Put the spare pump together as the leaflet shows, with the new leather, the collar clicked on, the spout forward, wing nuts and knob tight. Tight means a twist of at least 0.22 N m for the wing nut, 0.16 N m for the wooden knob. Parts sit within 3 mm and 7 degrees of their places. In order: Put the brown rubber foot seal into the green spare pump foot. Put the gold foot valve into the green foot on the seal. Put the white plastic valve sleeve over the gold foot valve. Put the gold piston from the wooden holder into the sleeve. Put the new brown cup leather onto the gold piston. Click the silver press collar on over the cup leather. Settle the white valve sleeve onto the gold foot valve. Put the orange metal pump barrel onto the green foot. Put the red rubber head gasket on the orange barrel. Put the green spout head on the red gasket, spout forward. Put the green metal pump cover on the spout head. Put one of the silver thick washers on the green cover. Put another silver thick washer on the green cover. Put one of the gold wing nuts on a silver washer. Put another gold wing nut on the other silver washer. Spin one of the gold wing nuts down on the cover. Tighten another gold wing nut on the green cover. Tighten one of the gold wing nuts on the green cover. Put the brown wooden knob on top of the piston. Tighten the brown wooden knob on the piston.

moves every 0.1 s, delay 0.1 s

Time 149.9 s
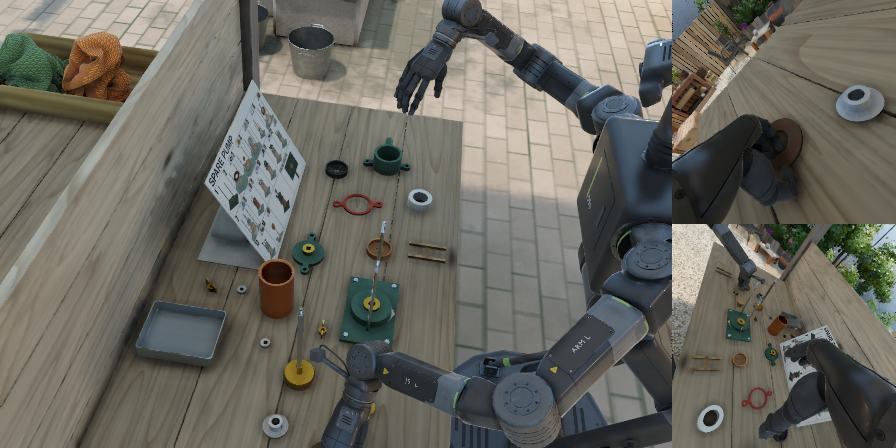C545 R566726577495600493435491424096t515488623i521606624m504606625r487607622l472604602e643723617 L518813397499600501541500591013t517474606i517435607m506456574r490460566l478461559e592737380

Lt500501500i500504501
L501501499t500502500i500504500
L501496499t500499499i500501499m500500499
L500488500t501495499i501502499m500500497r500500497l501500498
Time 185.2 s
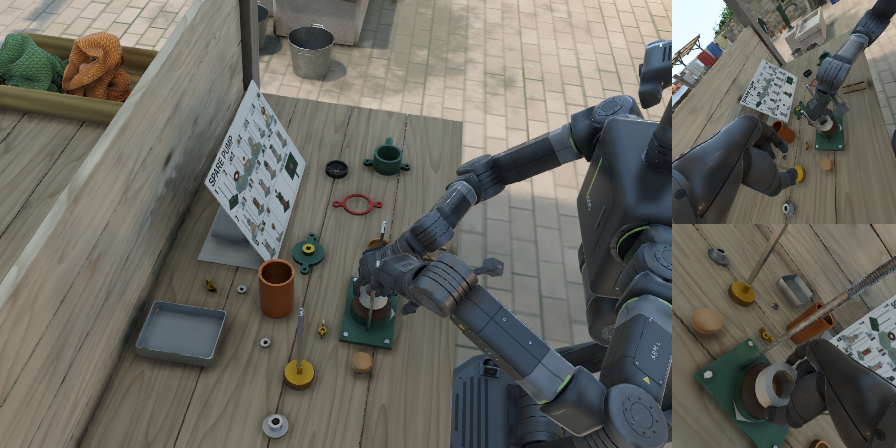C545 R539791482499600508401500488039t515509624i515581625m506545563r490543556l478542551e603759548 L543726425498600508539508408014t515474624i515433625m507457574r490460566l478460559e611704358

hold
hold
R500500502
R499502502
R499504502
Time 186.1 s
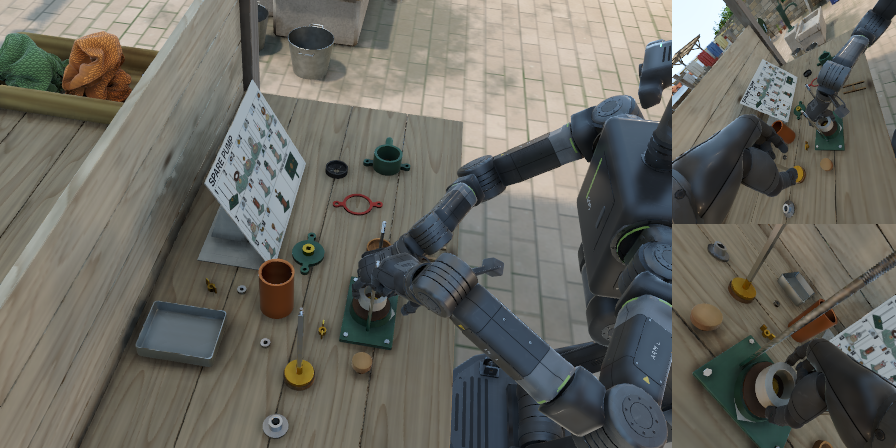C545 R539794483499600508401500488039t515509624i515581625m506545563r490543556l478542551e604760548 L543726425498600508539508408014t515474624i515433625m507457574r490460566l478460559e611704358

R500504501
R500504501
R501504501
R501503501
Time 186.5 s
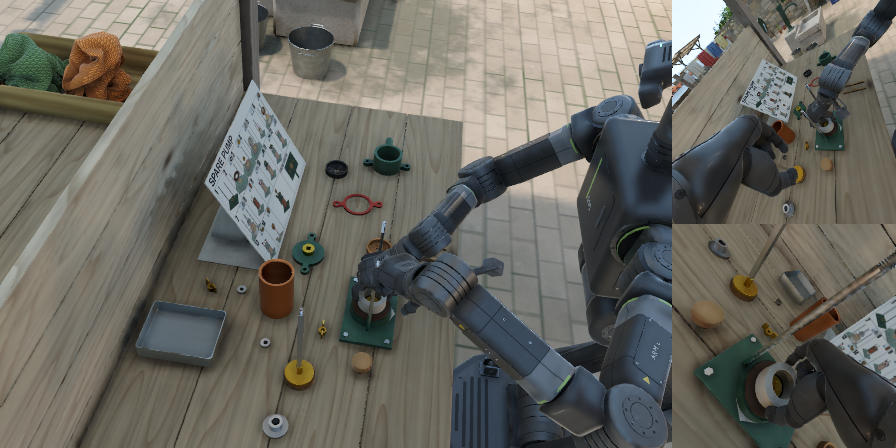C545 R539797483499600508401500488039t515509624i515581625m506545563r490543556l478542551e605761548 L543726425498600508539508408014t515474624i515433625m507457574r490460566l478460559e611704358

hold
hold
hold
Rt501510500i500491500
Rt501500500i500499500
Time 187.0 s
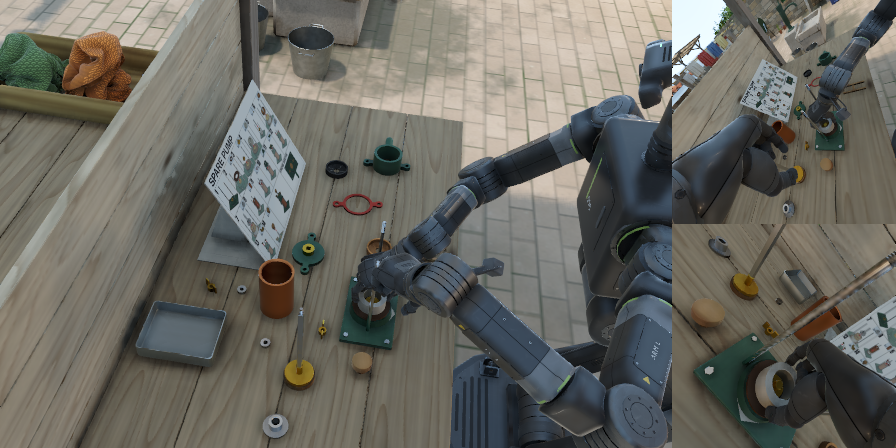C545 R539797483499600508401500488039t515509624i515581625m506545563r490543556l478542551e605761548 L543726425498600508539508408014t515474624i515433625m507457574r490460566l478460559e611704358

Rt500499500i500501500
Rt499498500i500501500
Rt499498500i500502500
Rt499498500i500502500
Rt500493500i500509500m500499504r500499502l501498502
Rt500494500i500509500m500498507r500498506l501497503
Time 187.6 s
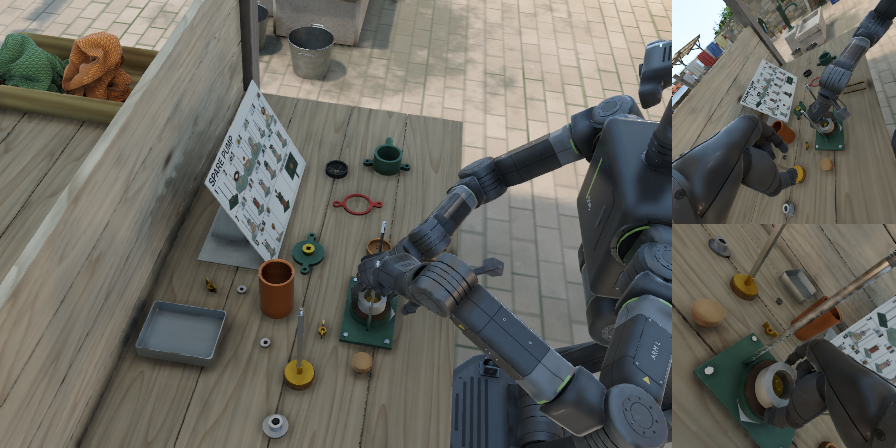C545 R539797483499600508401500488044t515505624i515584625m506545563r490543556l478542551e605761548 L543726425498600508539508408014t515474624i515433625m507457574r490460566l478460559e611704358

Rt500497500m500499508r500499505l500498505
Rm500500506r500499503
R501495500m500501504r500500502l500500503
R500490500r500500502
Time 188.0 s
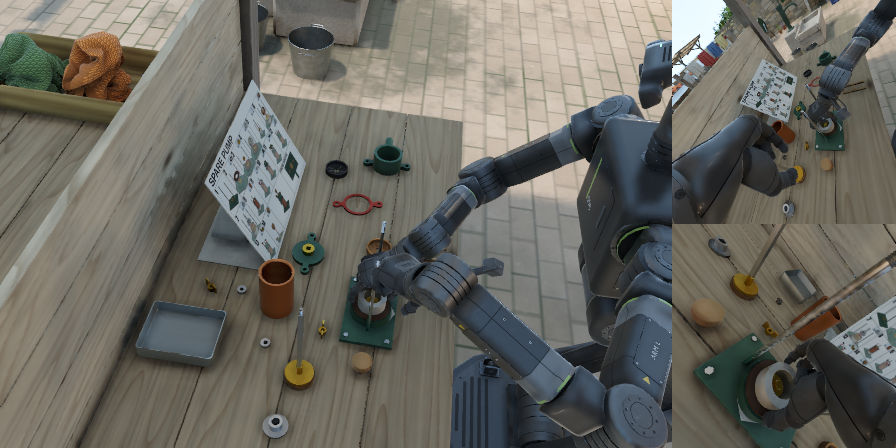C545 R539797483499600508401500488053t515500624i515593625m506543572r490541562l478539556e605761548 L543726425498600508539508408014t515474624i515433625m507457574r490460566l478460559e611704358

R498482500m500500502r500500502l501500502
R497475501r500500502
R506476500r500500502l501500502
R524485497l500500501
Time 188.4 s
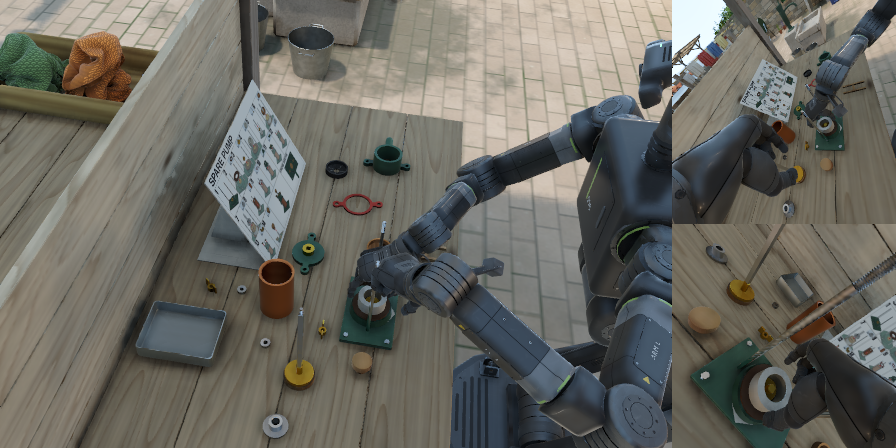C545 R538790483499600508401500488053t515500624i515593625m506543574r490541564l479539558e603758548 L543726425498600508539508408014t515474624i515433625m507457574r490460566l478460559e611704358

R538491495r500499501l500500501
R542491495r500499501e507508504
R538490495
R534491496
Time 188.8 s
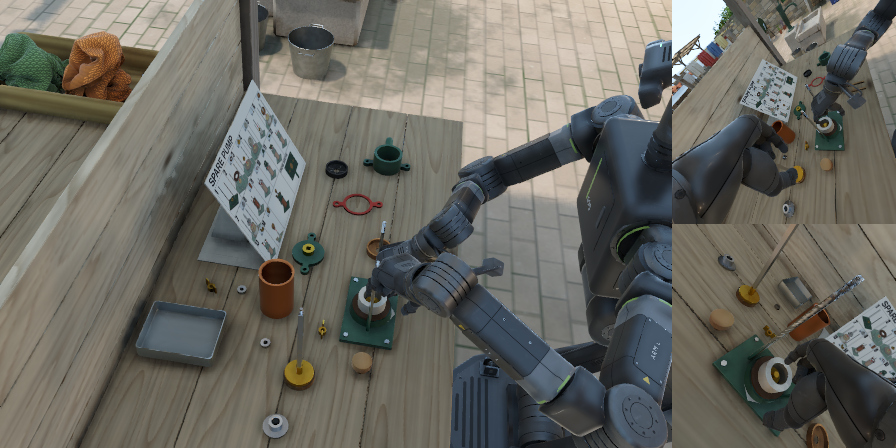C545 R552786481498600507401499488053t515500624i515593625m506543574r490540566l479539560e606762550 L543726425498600508539508408014t515474624i515433625m507457574r490460566l478460559e611704358

R525493497
R513496499
hold
hold
